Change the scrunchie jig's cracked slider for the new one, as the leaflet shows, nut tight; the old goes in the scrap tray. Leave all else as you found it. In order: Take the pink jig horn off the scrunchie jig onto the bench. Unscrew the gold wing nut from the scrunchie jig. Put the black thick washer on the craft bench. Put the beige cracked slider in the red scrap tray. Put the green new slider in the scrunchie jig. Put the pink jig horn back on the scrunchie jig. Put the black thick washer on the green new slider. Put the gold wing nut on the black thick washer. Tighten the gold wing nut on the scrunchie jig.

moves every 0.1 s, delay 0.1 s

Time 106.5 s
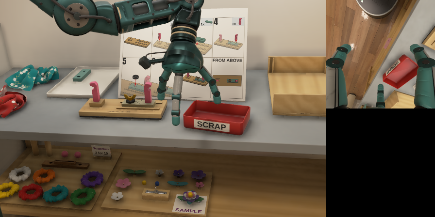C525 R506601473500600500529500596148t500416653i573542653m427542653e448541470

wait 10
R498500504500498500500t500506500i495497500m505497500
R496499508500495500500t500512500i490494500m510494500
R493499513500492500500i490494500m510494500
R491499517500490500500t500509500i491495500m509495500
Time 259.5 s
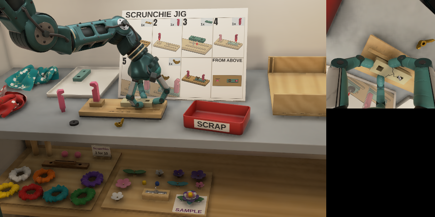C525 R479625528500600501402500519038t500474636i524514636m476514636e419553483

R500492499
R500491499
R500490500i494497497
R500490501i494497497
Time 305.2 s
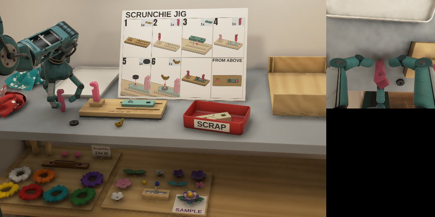C525 R411626540500600500578500437040t500472636i525514637m475514636e399561468

Rt500503500i496498500m504498500
Rt500503500i496498500m504498500
Ri496498500m504498500
Rt500503500i496498500m504498500
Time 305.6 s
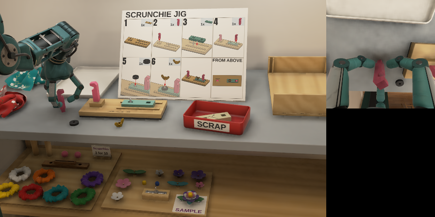C525 R411626540500600500578500438029t500477636i519511636m480512636e399561468

Rt500503500i496498500m504498500
Rt500504500i496498500m504498500
Rt500504500i496498500m504498500
Rt500504500i496498500m504498500
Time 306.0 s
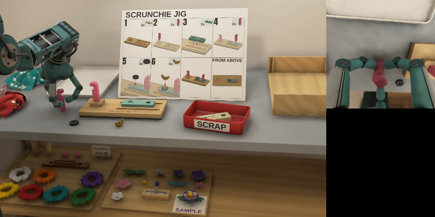C525 R411626540500600500578500438020t500481636i515509636m484509636e399561468

Rt500499500i496498500m499500500
Ri496498500m500500499
Rt500500499i500500501m501499499
Rt500503499i498499498m504497498
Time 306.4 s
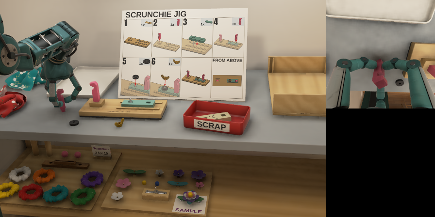C525 R411626540500600500578500438016t500481636i511506636m485509637e399561468

Rt500505497i496498496m507496496
Rt500505498
Rt500503498i499499499m505497497
hold
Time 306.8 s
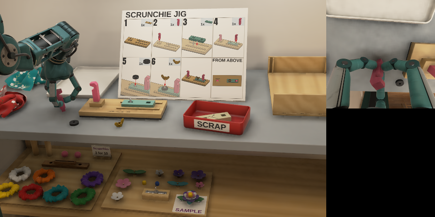C525 R411626540500600500578500438014t500482636i509505634m485508637e399561468

Rt500503498i500500501
hold
hold
R500498500
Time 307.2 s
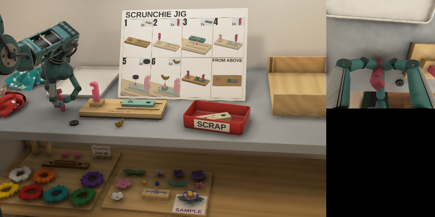C525 R411626540500600500578500438013t500482636i510506635m486508636e399561468

R500495500
R500492500
R501491500
R501490500
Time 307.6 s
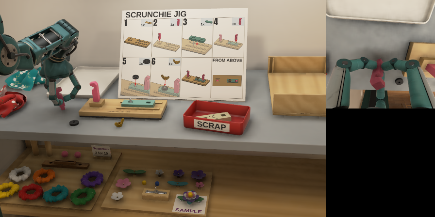C525 R411624540500600500578500438013t500482636i510506636m486508636e399561468

R500488500
R499483499
R499478498
R500473498
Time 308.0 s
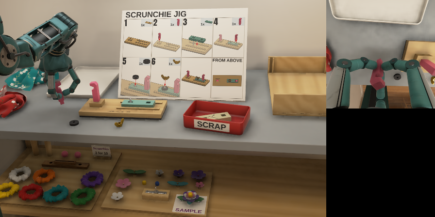C525 R411619540500600500578500438013t500482636i510506636m486508636e399561468

R501470497
R507473495500502501500
R515481492500504501500t500504498m504497497
R524489489499506501500m504497497
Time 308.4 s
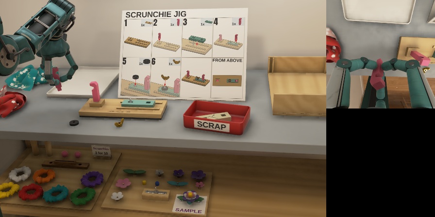C525 R413607538500600501578501437013t500482636i510506636m486508636e400561467

R530495487499507502500m504497497
R532498486500508502500t500503498m504497497
R533499485500508501500m504497497
R533499486500507501500
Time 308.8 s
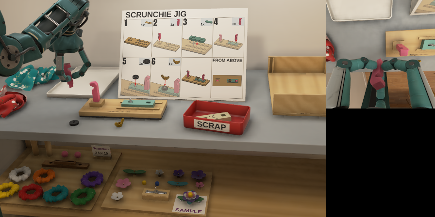C525 R425603532497600501570502429013t500482636i510506636m486508636e402561467

R532499486499507502500
R533500489499508502500
R535501494499509501500
R536503498499509501500
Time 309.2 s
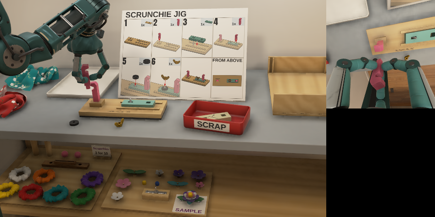C525 R439603527494600501562504421013t500482636i510506636m486508636e407560467

R536505500500509501500
R536505501500510502500
R536504501500510502500t500504498m505496497
R535504501500510501500m505496496
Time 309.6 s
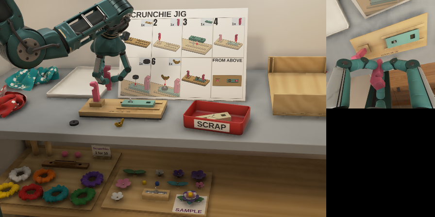C525 R455605526491600501549506413013t500482636i510506636m486508636e417558471

R534505501500509501500t500505497i499499499m505496496
R533508501500508501500m505496496
R531510501500507501500m505496496
R526512500500505500500
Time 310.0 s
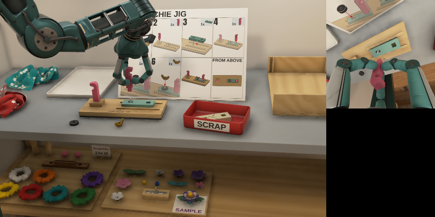C525 R470608527488599503537507407013t500483636i510506635m486508636e427553474

R520514500500503500500
R514512501
R510508501500501499500
R505504500t500504497i500499500m505496496
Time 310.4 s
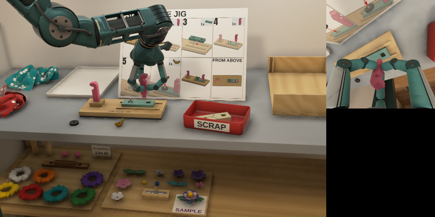C525 R479613527487599503532507405013t500483636i510506635m486508636e435548477

Rt500503498i500500501m504497497
R500500500m504497497
R500500500m504497497
Rm504497497
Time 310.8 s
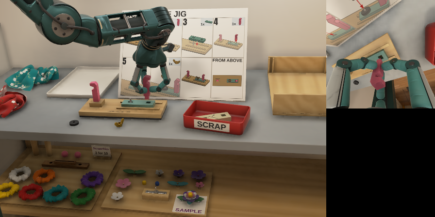C525 R481614527488599503531507405013t500482636i510506636m486508636e436547477

R500501501500501499500
R500502501499502499500
R500504501498502498500
R500505501498501498500
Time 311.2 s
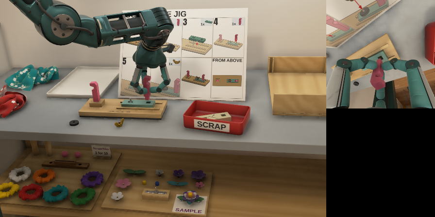C525 R481615527489599502529505405013t500482636i510506636m486508636e436547477

R499505501
R500504501
R500502500
hold
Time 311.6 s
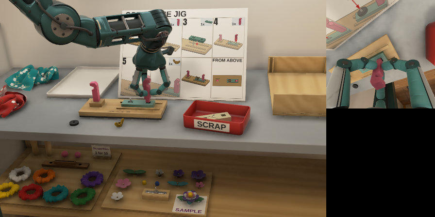C525 R481617527491600501529503404013t500482636i510506636m486508636e435547478

hold
hold
R500500499
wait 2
R500501500
R500503500
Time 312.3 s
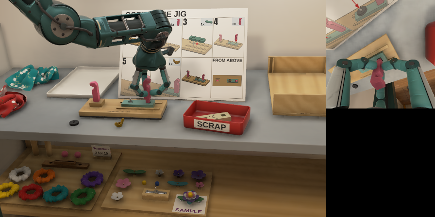C525 R481617527491600501529503404013t500482636i510506636m486508636e435547477

R500503500
R500502500
R500502500
hold
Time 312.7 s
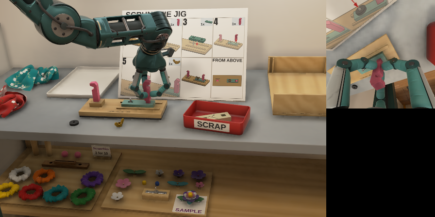C525 R481618527491600501529503404013t500482636i510506636m486508636e436547478

hold
hold
hold
R500501500
R500503500
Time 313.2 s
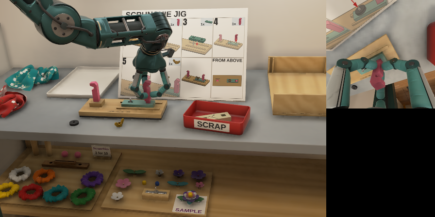C525 R481619527491600501529503404013t500482636i510506636m486508636e436547478

R500503501
R500503501
R500502500
R500502500
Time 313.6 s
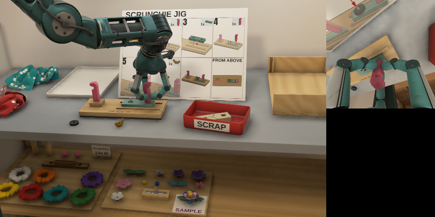C525 R481620527491600501529503404013t500482636i510506636m486508636e436547478

R500502500
R500502500
R500502500
R500503501t500504498i499499499m504496497
Ri499498498m505496497
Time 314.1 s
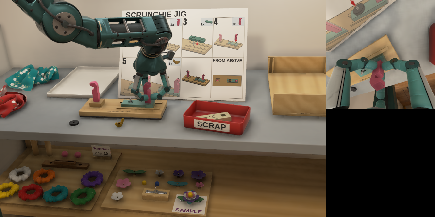C525 R481621527491600501529504404013t500483636i510506636m486508636e437547478

R499503500i498498498m505496496
R499504499t500504498i499498498m505496496
R499504499i499499499m505496496
Rm505496497
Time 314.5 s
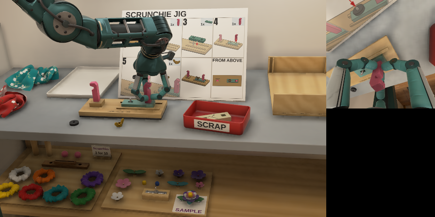C525 R481621527491600501529504404013t500483635i509505635m486508635e437546478

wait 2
R499504500
hold
R499505499
R499505499i500499501m505495497
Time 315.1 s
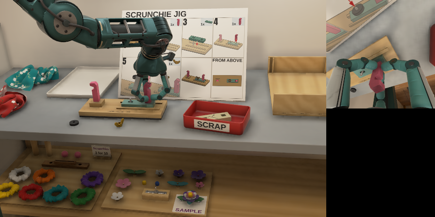C525 R481622527491600501529504404012t500483635i509505635m486508635e437546478

R498505500m505495497
Rm505495497
Ri500499500m505495497
Ri500499499m506495496
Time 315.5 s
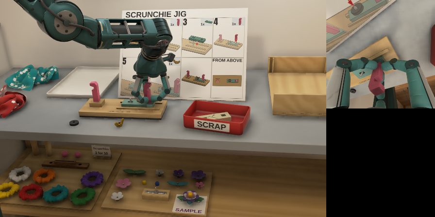C525 R481623527491600501529504404013t500482636i509505635m486508636e437546479

Ri500499499m506495496
R499503499i500499499m505495496
Ri500499500m505495497
Ri500499500m505495497
Rt500505497i500499500m505495496
Rm505495496
Rm505495496
R499500500m505495497
R499498500m505495497
R499496500t500504498i501500500m504496497
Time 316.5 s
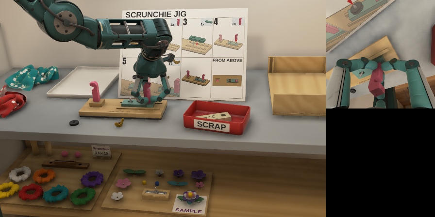C525 R481623527491600501529503404013t500483635i509505635m486508636e437546478

R500495500m504496497
R500495500m504496497
R499496500t500502499i499500499m503497498
Rm503497498
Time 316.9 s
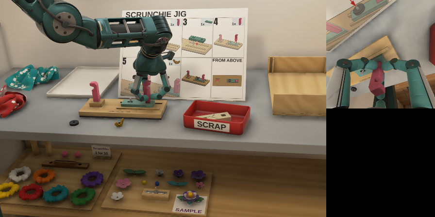C525 R481621527491600501529503404013t500483635i510506636m486508636e436547478

Rm503497498
Rm503497498
hold
hold
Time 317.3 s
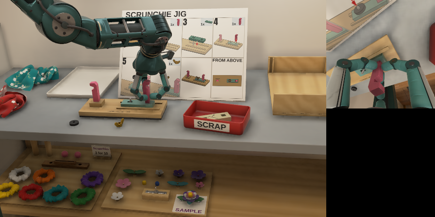C525 R481621527491600501529503404013t500483636i510505635m486508636e436547478

Rt500504498i498499498m505496497
Rt500505497i496498497m507495495
R501500500m507494495
R501501500t500507497i495497497m509493494
R501502500t500508495i494496495m510493492
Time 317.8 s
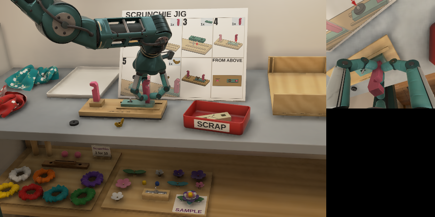C525 R481621527491600501529503404012t500483635i509505634m486508636e436547478

R501503500i493496495m511492492
R501503500t500509494m511492491
R500503500i492496494m512492490
R500503500m512491490
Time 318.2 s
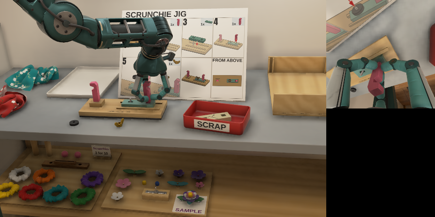C525 R481622527491600501529503404012t500483636i508505634m486508636e437546478

R500503500m512491490
R500503500t500510494m512491490
R500504500t500510493i491495493m513491489
R500504500t500511493i490494492m515490488
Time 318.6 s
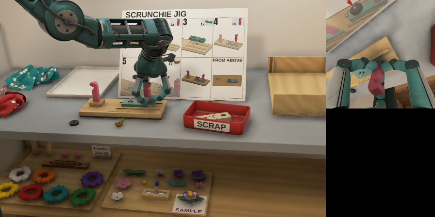C525 R482623527491600501529504404012t500483636i508505634m486508636e438546479

R500505501t500512492m515490487
R500506501i490494492m515489488
R500506500m515489488
R499506500i491495493m515489488
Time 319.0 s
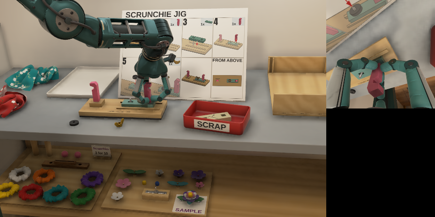C525 R482623527491600501529504404011t500483636i507504633m486508636e438545479

Ri492496494m515489488
Rm515489487
Rm515489487
Rm515489488
Rt500506496i496498497m508494494
R498504500t500500501i499500500m501500500
R498503500t500499500i501500500m499500500
R497501500t500498500i502501500m499501500
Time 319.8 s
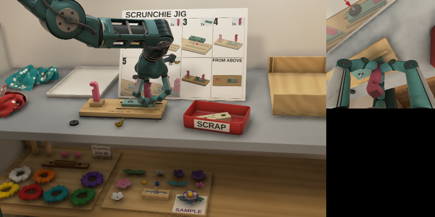C525 R482623527491600501529504404011t500483636i506504633m486508636e439545479

Rt500497499i503502500m498501500
R499498500t500497500i503502500m497502500
Rt500492500i512507502m492504500
Rt500490502i515509503m490506501
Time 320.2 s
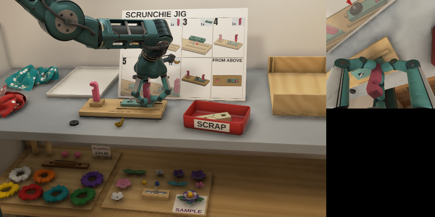C525 R482623527491600501529503404017t500479636i509505633m483510636e438546479

Rt500492501i514508503m493504501
Ri509505502
hold
hold
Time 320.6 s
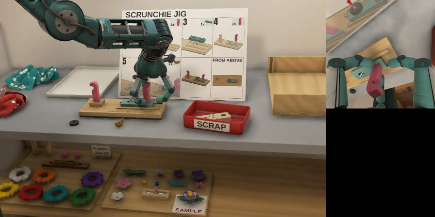C525 R482623527491600501529503404040t500470637i524514636m475514637e438546479

hold
hold
R500495500500500499500
R500489500499500498500
R499484500499499498500
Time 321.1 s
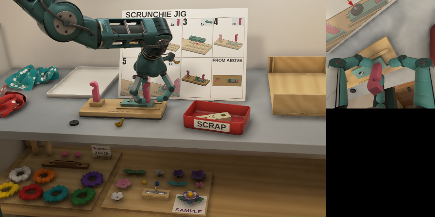C525 R482622527492600501529503404041t500470637i525514636m475514637e437546478

R498480501500499497500
R498474501500499497500
R498469500499498497500
R496470498499497496500
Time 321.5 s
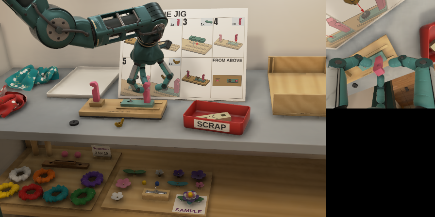C525 R481611528496600500531501405041t500470637i525514636m475514637e433549477

R491475497500497497500
R481487496500496499500
R472497494500494500500
R467502491499493500500
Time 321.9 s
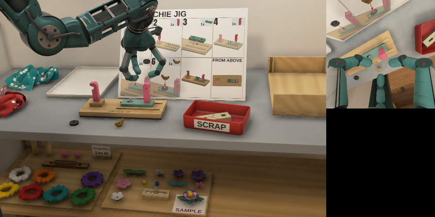C525 R475603526500600500536500407041t500470637i525514636m475514637e427553475

R467503490499493500500
R466503491500493501500
R466503492500493501500
R466504493500494500500
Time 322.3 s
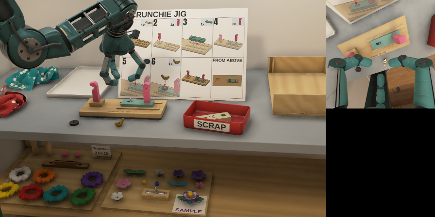C525 R460604522500600500546500411041t500470637i525514636m475514637e417558470

R466504492500494500500
R466503491500493501500
R468503490500493501500
R469508492500494500500
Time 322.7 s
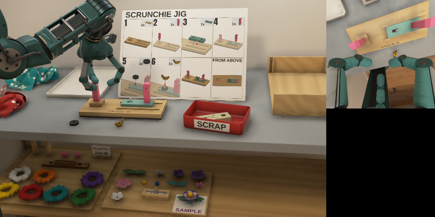C525 R445605518501600500555500417041t500470637i525514636m475514637e406561463

R469512495500494500500
R469515496499494501500
R471517496500494501500
R477521498500495500500
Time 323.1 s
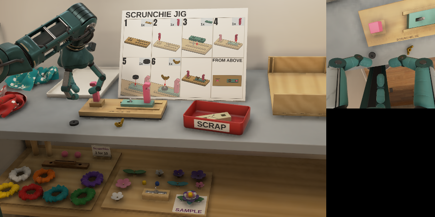C525 R432611516501600499562499422041t500470637i525514636m475514637e397563457

R483524499500497500500
R490525500
R496523500
R499518500
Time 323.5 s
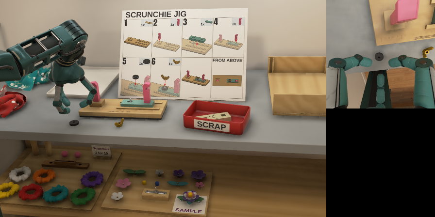C525 R425621515501600499566499424041t500470637i525514636m475514637e393563453

R499512500
R499506501
hold
hold
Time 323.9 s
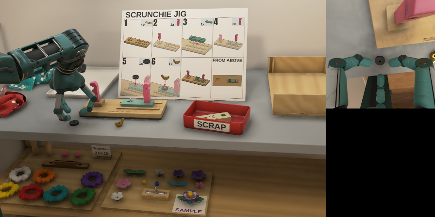C525 R425626516500600499565499424041t500470637i525514636m475514637e393563453

hold
R500502500t500503499i499500500m502499499
R499504501501499501500t500505499i496498499m504498498
R499507501t500502500i499500500m501499499
R499509501t500502500i497498499m503498499
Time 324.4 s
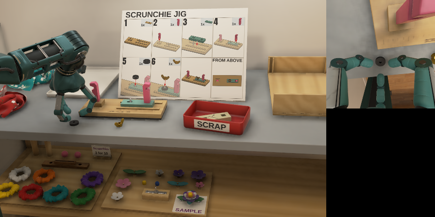C525 R424627516500600500566500425036t500474636i523513636m477513636e393563453

R499509501t500500501i500500501m499500501
R500508501t500501500i498499500m502499500
R500506501t500499500i500500501m499501501
R499504500t500499500
